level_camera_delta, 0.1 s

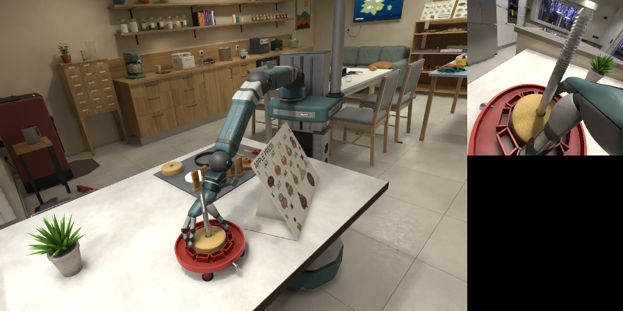R -136 581 680, 17 92 -36, -86 -5 -52, 96, tips 16 -21 119, 21 107 124, 6 102 124. Base. Camera 656, -4 42 91, 100 9 0

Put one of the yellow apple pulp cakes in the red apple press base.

R502503499501500499500t500498498i499509495m498520492 B500500500
